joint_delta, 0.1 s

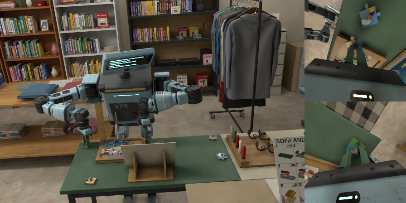R joints 112 69 -95 142 -104 84 -58, 335 -270 22, 0 0 -100, -75 -66 0, 26. L joints 130 37 -100 133 -89 82 22, 357 122 84, 0 0 -100, 96 27 0, 11. Torso joints 328. Base. Camera 1976 233 962, -93 -3 -38, -1 100 -6

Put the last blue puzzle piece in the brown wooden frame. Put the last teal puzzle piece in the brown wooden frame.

R492498494496492495499501 L487425508478494493390489 T505 B500500500
